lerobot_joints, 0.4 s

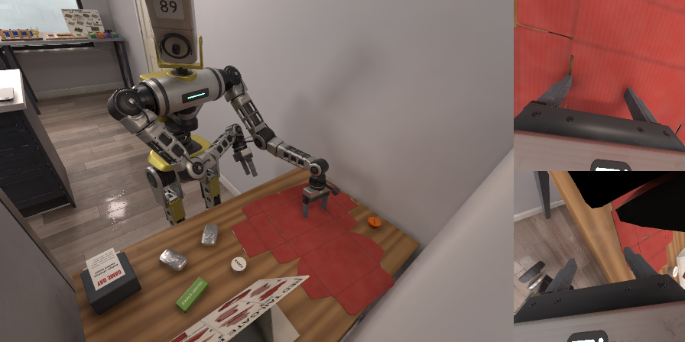R joints 32 -19 -96 87 -2 -107 27, 257 171 870, 59 -1 -81, 75 -38 55, 87. L joints 39 7 -9 56 15 -81 -16, 584 229 817, 22 -7 -97, -32 -95 0, 96. Torso joints 484. Base. Camera 806 -519 1567, -47 63 -61, 76 65 8
{"right_j1.pos": 31.8, "right_j2.pos": -18.9, "right_j3.pos": -96.0, "right_j4.pos": 87.2, "right_j5.pos": -2.1, "right_j6.pos": -107.2, "right_j7.pos": 27.4, "right_grip.pos": 79, "left_j1.pos": 39.0, "left_j2.pos": 7.2, "left_j3.pos": -8.9, "left_j4.pos": 55.6, "left_j5.pos": 14.7, "left_j6.pos": -81.1, "left_j7.pos": -15.7, "left_grip.pos": 87, "t1.pos": 484.5, "forward.pos": 0.0, "left.pos": 0.0, "turn_left.pos": 0.0}

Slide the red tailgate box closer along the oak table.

{"right_j1.pos": 31.8, "right_j2.pos": -18.7, "right_j3.pos": -96.1, "right_j4.pos": 87.0, "right_j5.pos": -2.1, "right_j6.pos": -106.7, "right_j7.pos": 27.4, "right_grip.pos": 79, "left_j1.pos": 33.2, "left_j2.pos": 8.5, "left_j3.pos": -8.5, "left_j4.pos": 64.6, "left_j5.pos": 15.1, "left_j6.pos": -84.2, "left_j7.pos": -14.7, "left_grip.pos": 87, "t1.pos": 484.1, "forward.pos": 0.0, "left.pos": 0.0, "turn_left.pos": 0.0}
